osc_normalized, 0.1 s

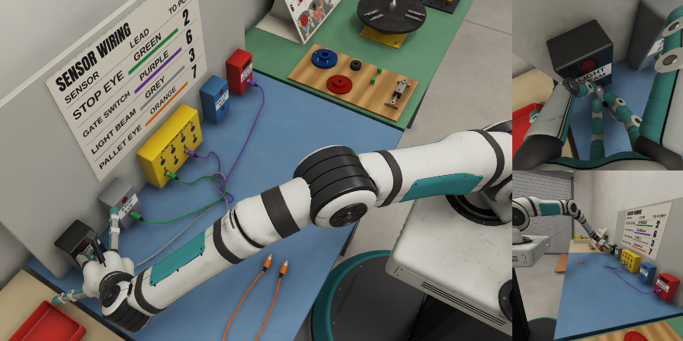R 708 465 60, 75 -24 -62, -66 -24 -71, 17, tips 0 -16 146, 113 -36 129, 11 13 147, -11 13 147, -106 -34 135. Base. Camera 207 618 958, 30 -49 -82, -86 -51 -1

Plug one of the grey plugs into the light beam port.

[0.002, 0.005, 0.006, 0.000, 0.000, 0.000, 0.73, 0.000, 0.000, 0.000, 0.000, 0.000, 0.000, 0.000, 0.000, 0.000, 0.000, 0.000, 0.000, 0.000, 0.000, 0.000, 0.000, 0.000, 0.000]
